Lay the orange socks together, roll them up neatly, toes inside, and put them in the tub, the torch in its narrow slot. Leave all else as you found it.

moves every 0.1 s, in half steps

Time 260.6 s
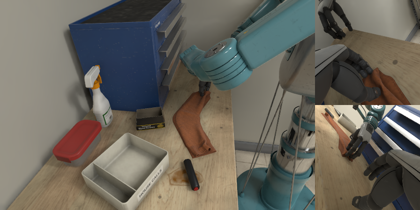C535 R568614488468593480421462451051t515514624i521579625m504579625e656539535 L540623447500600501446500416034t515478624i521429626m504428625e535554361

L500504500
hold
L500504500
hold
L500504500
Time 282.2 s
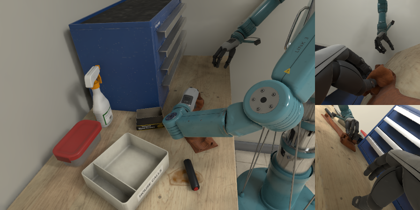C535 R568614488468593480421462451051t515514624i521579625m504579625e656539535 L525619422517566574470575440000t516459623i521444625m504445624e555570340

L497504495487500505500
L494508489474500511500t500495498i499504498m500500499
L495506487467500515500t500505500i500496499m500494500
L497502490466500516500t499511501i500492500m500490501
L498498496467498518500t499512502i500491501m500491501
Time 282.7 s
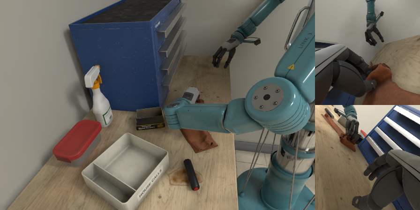C535 R568614488468593480421462451051t515514624i521579625m504579625e656539535 L524621419510581558464557426008t516463623i521441624m504440625e553564333

L500494500467498520500i500494501m500495501
L500494500468498521500
L501494502468498521500t500501500e471452484
L504494503467500518500
L502494504467500515500
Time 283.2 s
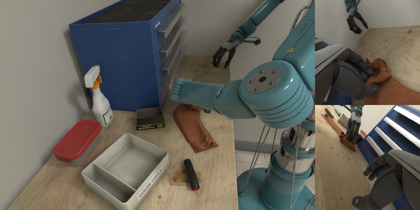C535 R568614488468593480421462451051t515514624i521579625m504579625e656539535 L523620419493595532457526413021t515471624i521435625m504435626e547553328

L501498502481500510500
L501498502493500504500
hold
hold
hold
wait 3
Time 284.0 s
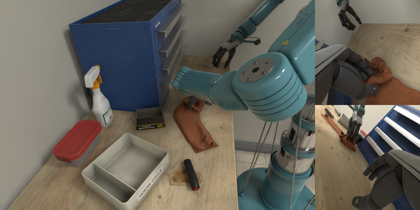C535 R568614488468593480421462451051t515514624i521579625m504579625e656539535 L523620419489597523456516412021t515471624i521435625m504435626e544551328

L498494496495502503500t500505500i500495500m500495500
L496488493489502506500t500511500i500490500m500490500
L493482490484502509500t500515500i500485500m500485500
L494478492482504509500t500516500i500484500m500484500
L495476496479506511500
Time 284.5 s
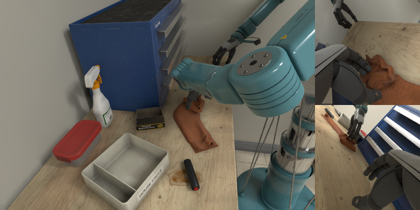C535 R568614488468593480421462451051t515514624i521579625m504579625e656539535 L522616417484598514454505411051t515486625i521420625m504420626e542547328

L496476497477508512500
L497476499475508513500
L498478501477508512500
L498480501479506511500
L500486500482506509500
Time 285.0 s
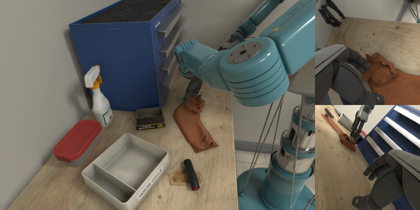C535 R568614488468593480421462451051t515514624i521579625m504579625e656539535 L521610416473596495449482416062t515491624i521415625m504414626e538545333

L500492500489504506500
hold
hold
hold
hold
L504500507498500501500
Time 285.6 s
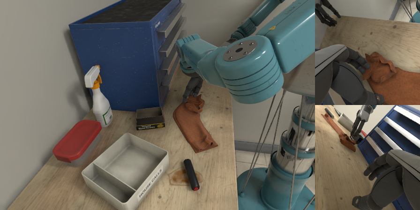C535 R568614488468593480421462451051t515514624i521579625m504579625e656539535 L521609416470595491448476418062t515491624i521415625m504414626e537545334

L510500515
L515498519497500499500
L515498519497498499500
L514500522496498500500
L514500522496500500500
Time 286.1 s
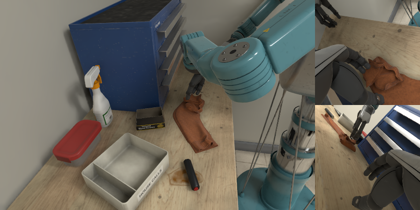C535 R568614488468593480421462451051t515514624i521579625m504579625e656539535 L525609421470595488449474418062t515491624i521415625m504414626e536547339

L515502524496500500500
L513508525496500502500
L511518521495502503500
L509522516495504503500
L500520500
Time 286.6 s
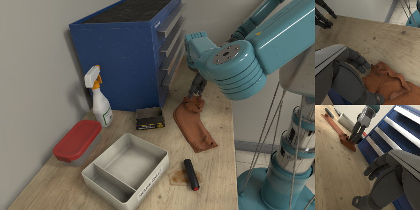C535 R568614488468593480421462451051t515514624i521579625m504579625e656539535 L527613426469594485448470420062t515491624i521415625m504414626e536550346

L491514484
L486506474
L483500473498500501500
L483494473
L484492475498500501500
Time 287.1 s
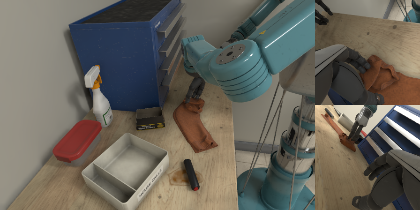C535 R568614488468593480421462451051t515514624i521579625m504579625e656539535 L524613419468593484448469421062t515491624i521415625m504414626e536549342

L484494475498500501500
L484500475496500502500
L486502474
L487504475498500501500
L487508480498500501500
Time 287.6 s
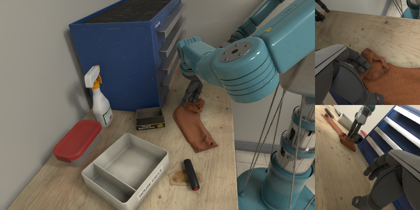C535 R568614488468593480421462451051t515514624i521579625m504579625e656539535 L520613413467593482448467421062t515491624i521415625m504414626e537546337

L489514483
L493516488
L495516491
L497510495
hold
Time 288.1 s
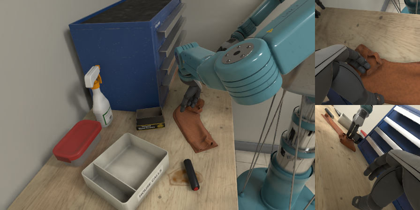C535 R568614488468593480421462451051t515514624i521579625m504579625e656539535 L518617410467593482448466421062t515491624i521415625m504414626e537546336

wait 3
L501492497502498499500t500502500i500498500m500498500
L500482496504496498500t500508500i500492500m500492500
L500474496505494497500t500511500i500489500m500489500
L499472498507492496500
L503474505507492496500
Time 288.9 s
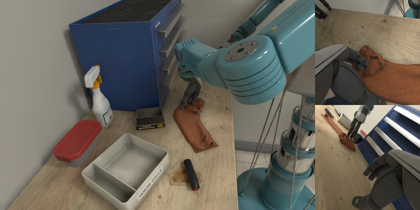C535 R568614488468593480421462451051t515514624i521579625m504579625e656539535 L518612410469594484451470418082t515501625i521404625m504404626e538544333

L508478514508492494500
L511484526509492495500
L513490532507494496500
L513498534507494496500e492506515
L513502534507496496500
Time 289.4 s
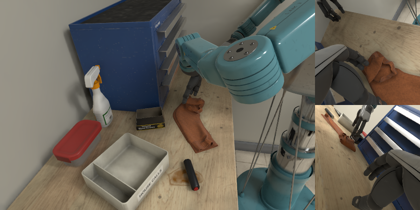C535 R568614488468593480422462451051t515514624i521579625m504579625e656539535 L521608416474596488455477413085t515503624i521403625m504403626e537544334

L513510534507496496500
L513516532505496497500
L512522527505496497500
L510526522507498496500
L504530512507498496500
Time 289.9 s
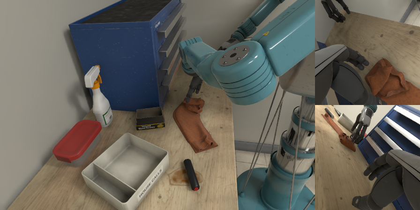C535 R568614488468593480421462451051t515514624i521579625m504579625e656539535 L525613424478597493457484411085t515503624i521403625m504403626e537549339

L501534502507496496500
L502532499
L501530497505498497500
L499526498
L499524498503498496500
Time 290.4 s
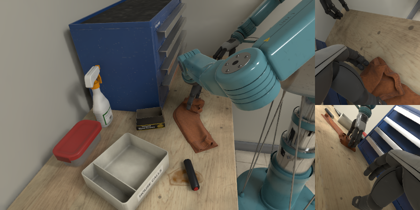C535 R568614488468593480421462451051t515514624i521579625m504579625e656539535 L525621424480598497459489409085t515503624i521403625m504403626e539552339

L500514500
hold
hold
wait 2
Li500501500
L499504498504502500500t500494500i500506500m500506500
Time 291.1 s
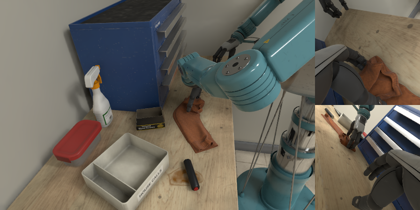C535 R568614488468593480421462451051t515514624i521579625m504579625e656539535 L525623424482598497459490409084t515503624i521404625m504403626e539553339

L498506496508502498500t500489500i500512500m500511500
L500504496510500497500t500489500i500512500m500512500
L500500496509500495500t500490500i500512500m500512500
L500498496511500494500t500490500i500505500m500505500
L498496496511500494500t500497500i500505500m500505500
